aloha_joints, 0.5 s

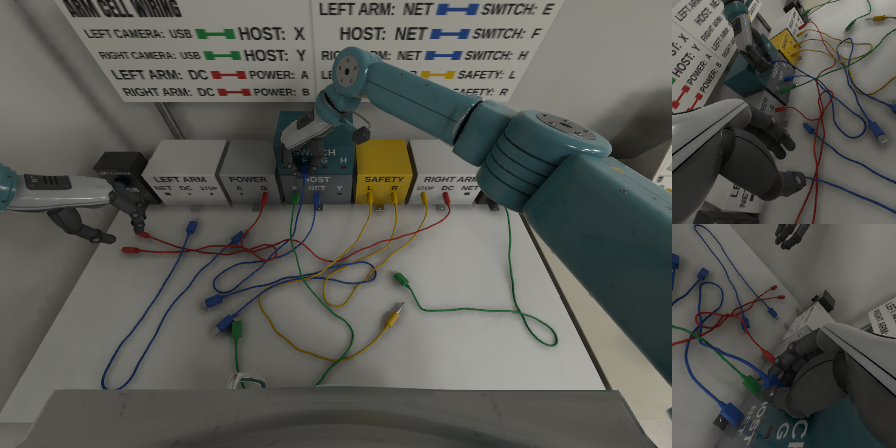R joints 83 2 -78 50 100 -63 -52, 549 68 142, 5 1 -100, -3 100 0, 10, tips 19 35 124, 27 60 126, 8 59 125. L joints 38 99 -44 121 112 -44 -36, 369 363 173, 0 0 -100, -64 77 0, 28, tips 15 -26 124, 24 -68 125, 6 -68 126. Torso joints 351. Base. Head 0 55. Camera 123 0 546, 57 0 -82, 0 -100 0
[0.655, 1.721, -0.772, 2.106, 1.947, -0.763, -0.626, 0.29, 0.015, -0.026, 0.124, 0.024, -0.068, 0.125, 0.006, -0.068, 0.126, 1.449, 0.033, -1.369, 0.879, 1.745, -1.104, -0.900, 0.10, 0.019, 0.035, 0.124, 0.027, 0.060, 0.126, 0.008, 0.059, 0.125, 0.351, 0.000, 0.000, 0.000, 0.001, 0.965]

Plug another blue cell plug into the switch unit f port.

[0.656, 1.724, -0.774, 2.108, 1.950, -0.760, -0.628, 0.29, 0.015, -0.026, 0.124, 0.024, -0.068, 0.125, 0.006, -0.069, 0.126, 1.446, 0.070, -1.381, 0.974, 1.712, -1.078, -0.832, 0.00, 0.017, 0.060, 0.114, 0.022, 0.045, 0.120, 0.005, 0.047, 0.120, 0.351, 0.000, 0.000, 0.000, 0.001, 0.965]
